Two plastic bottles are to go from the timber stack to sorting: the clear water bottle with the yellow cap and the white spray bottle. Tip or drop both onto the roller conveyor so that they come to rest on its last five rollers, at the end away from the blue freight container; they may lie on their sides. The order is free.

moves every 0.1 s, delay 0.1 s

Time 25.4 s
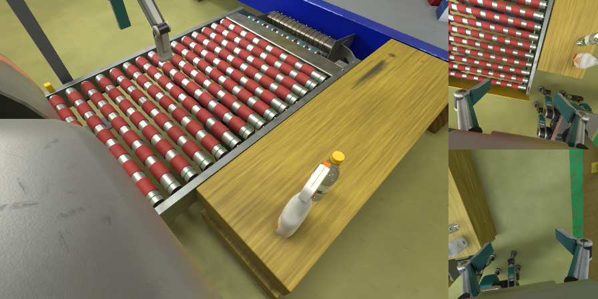C554 R659578230500600500566500425144e627535155 L462569365500600500566500425144e386489331

hold
L501502500499499499500
L503504501498497498500
L506509502496494496500
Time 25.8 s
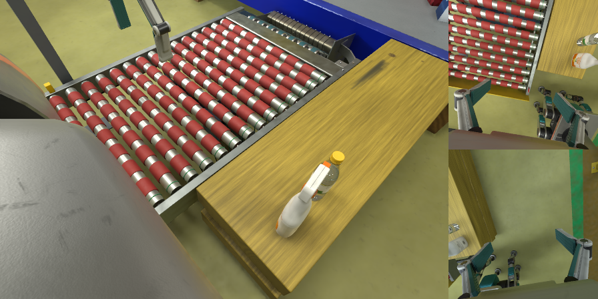C554 R659578230500600500566500425144e627535155 L462569365500600500566500425144e386489331

L509513502495492494500
L512519502492489492500
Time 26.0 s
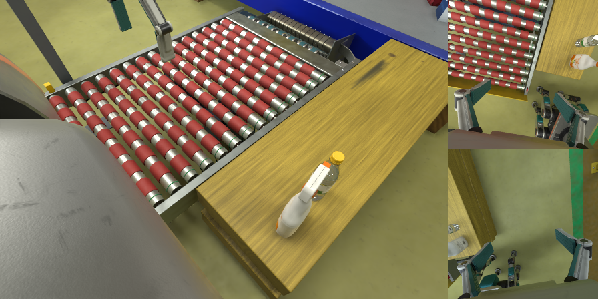C554 R659578230500600500566500425144e627535155 L463570365502600498568497427144e386490332

L515523501490486491500
L517526502489484490500
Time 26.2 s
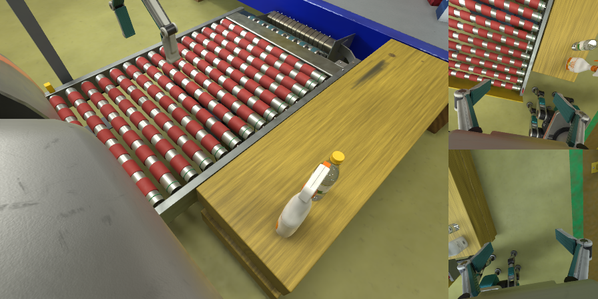C554 R659578230500600500566500425144e627535155 L465573366507600494572491431144e385493334

L519527502488483490500
L520527502488483490500
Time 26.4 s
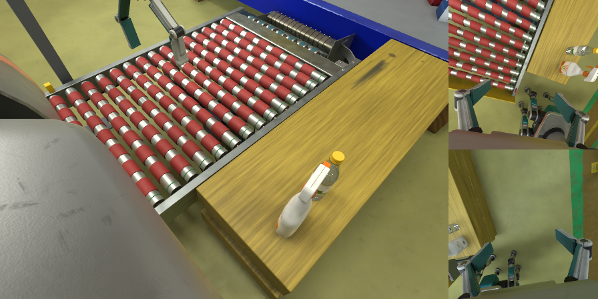C554 R659578230500600500566500425144e627535155 L467577366513598488577483439144e385496336

L521527501487484491500
L521528500487484492500
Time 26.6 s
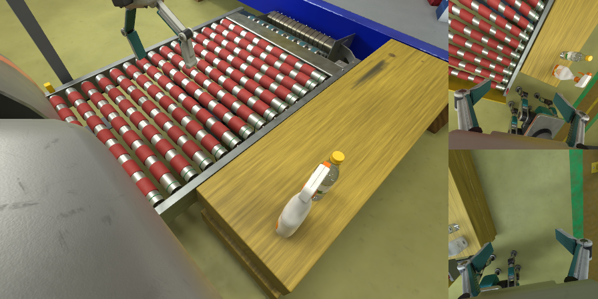C554 R659578230500600500566500425144e627535155 L471582366520596483582474448144e385501339

L521529499486484493500
L521530498486484493500
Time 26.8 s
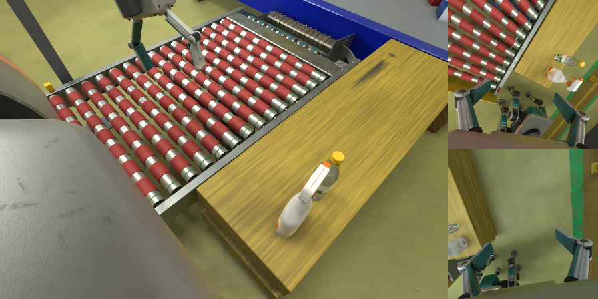C554 R659578230500600500566500425144e627535155 L474586366526594477585466459144e385506342

L522531497486484494500
L523531496486485494500
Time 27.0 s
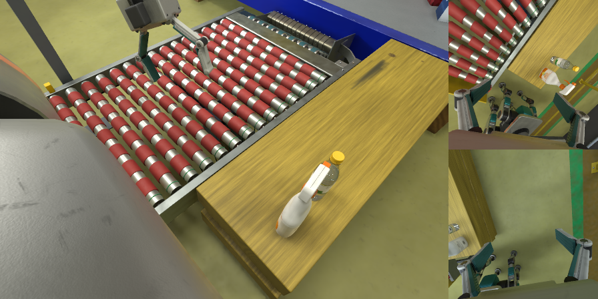C554 R659578230500600500566500425144e627535155 L478592366532590472587460470144e386511344

L524530494486485495500
L524530493485486496500
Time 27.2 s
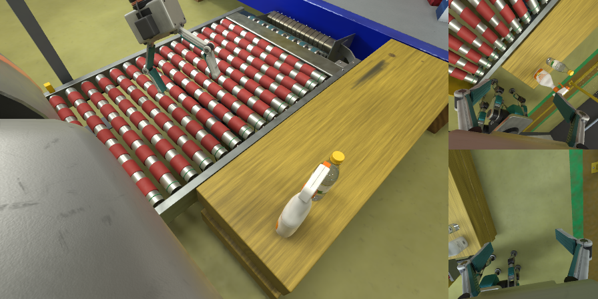C554 R659578230500600500566500425144e627534155 L482597365538587467588455482144e386517347

L524529492485486496500
L524531491485486497500
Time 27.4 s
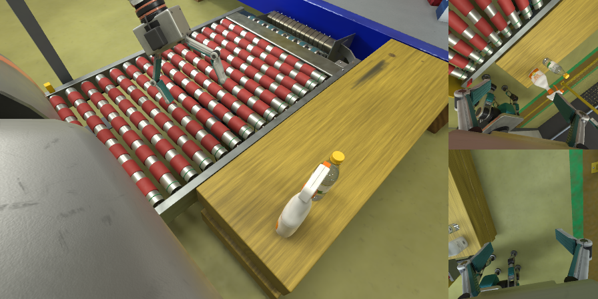C554 R659578230500600500566500425144e627534155 L486602364543583463587452494144e387525349

L526531490485486497500e504570500
L528532489485487498500e508569498
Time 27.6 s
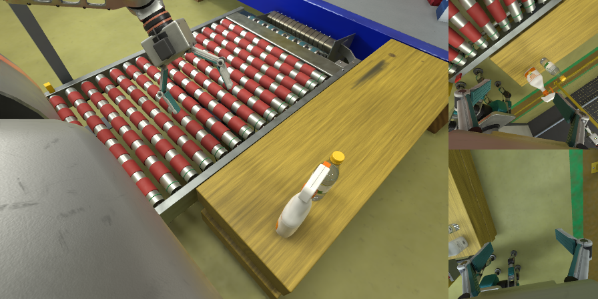C554 R659578230500600500566500425144e627535155 L490607362547578459587450505144e387536350

L530531488485487499491e512558498
L530530486485488500500
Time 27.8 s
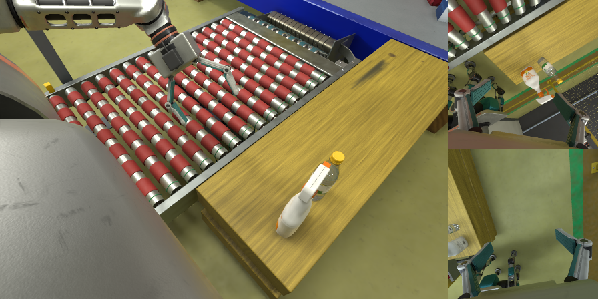C554 R659578230500600500566500425144e627535155 L494613361552574456585450517144e388549349

L529529483484488500500
L527530482484489500500
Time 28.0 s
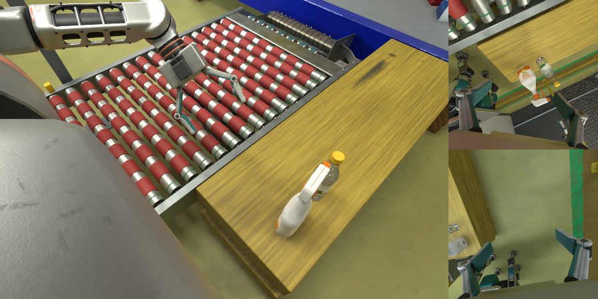C554 R659578230500600500566500425144e626534155 L500618358555569453583452528135e391558349

L526530480484489501500
L528529479485490501500
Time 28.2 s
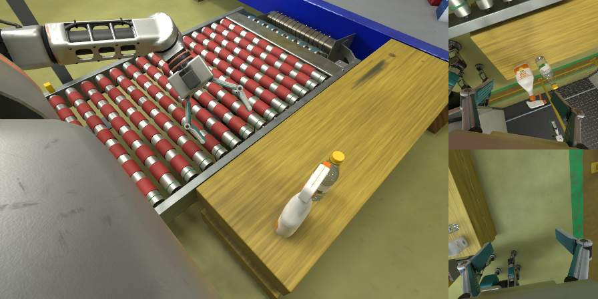C554 R659578230500600500566500425144e626534155 L504623355558565450581456538135e393565348

L531528477485490502500
L532528476485490502500
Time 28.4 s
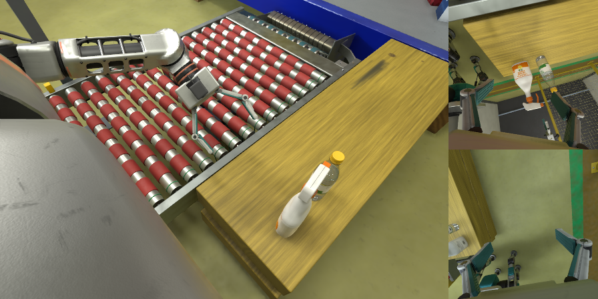C554 R659578230500600500566500425144e627534155 L509628351561560448579461547135e396572347

L532527474484491503500
L531527473485491503500
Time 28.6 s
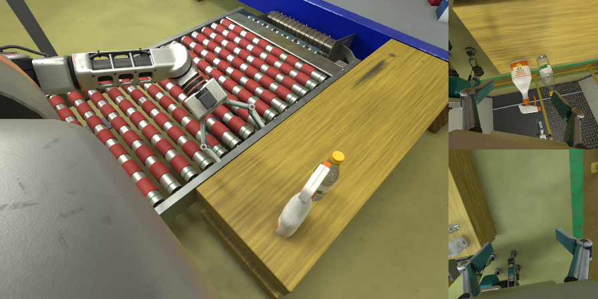C554 R659578230500600500566500425144e627534155 L514633347563556446577466554135e400578346

L531527472485492504500
L531528470485492504500
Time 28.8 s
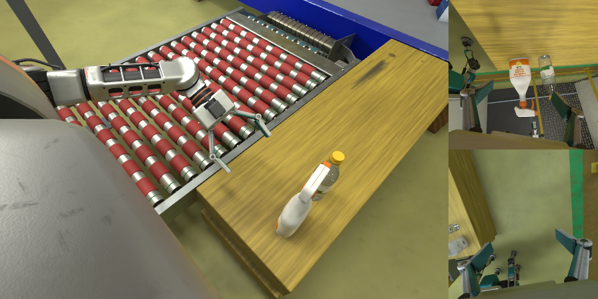C554 R659578230500600500566500425144e627534155 L520637343564552444575473561135e403584345

L531527469485493505500
L528525469486493505500
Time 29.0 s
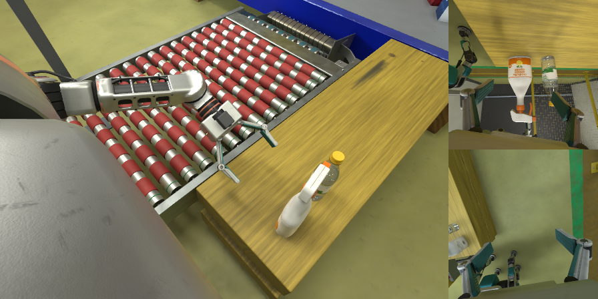C554 R659578230500600500566500425144e627534155 L525642338566549442572481566135e407589343

L525521472488494504500
L519516477491496503500
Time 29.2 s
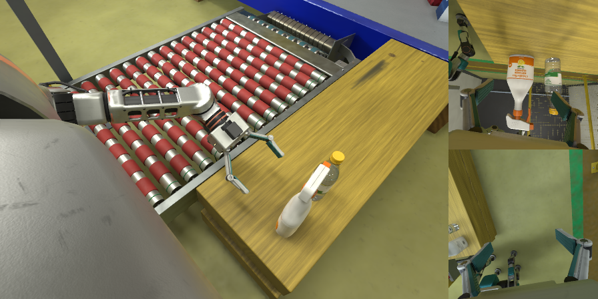C554 R659578230500600500566500425144e627534155 L530647332566546441570490571135e411594341

L515512482493497503500
L509508488
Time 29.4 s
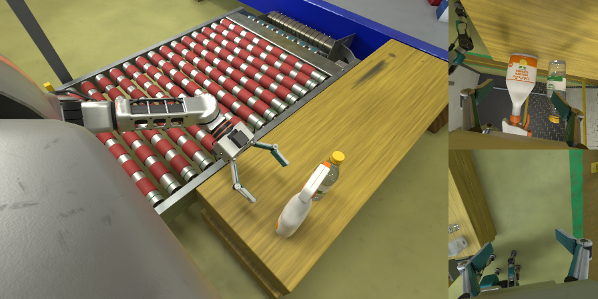C554 R659578230500600500566500425144e627534155 L534650328567543440568496573135e414597339

hold
hold
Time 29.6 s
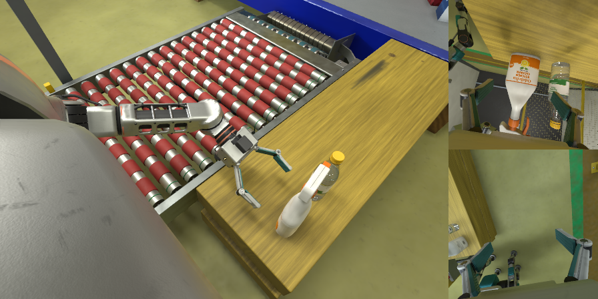C554 R659578230500600500566500425144e626534155 L536652325567542439567499574135e416599338

hold
L501500499
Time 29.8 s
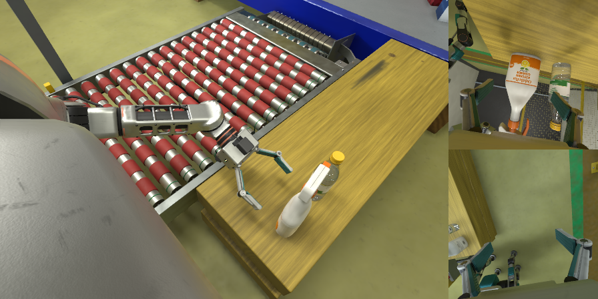C554 R659578230500600500566500425144e626534155 L536652325567542439567500574135e416599338

L504503496
L509506490500500500495
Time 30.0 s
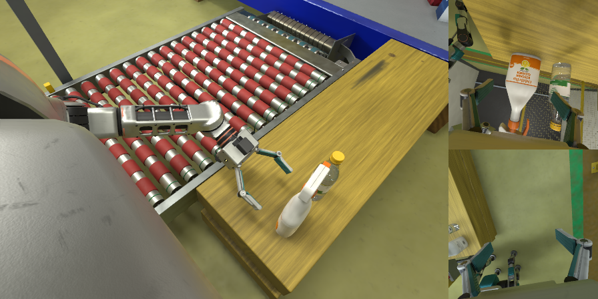C554 R659578230500600500566500425144e627534155 L536652325567542439567500574135e416599338

L517511483
L523515478
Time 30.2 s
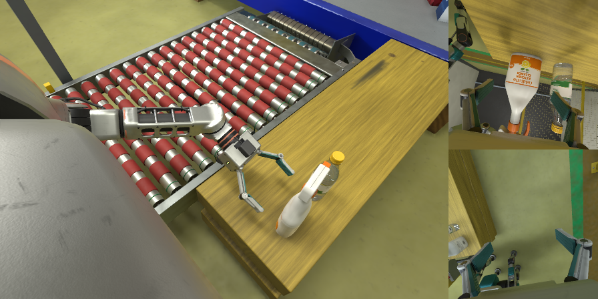C554 R659578230500600500566500425144e627534155 L538653323567542439567500574130e417600337

L528517476
L528518476
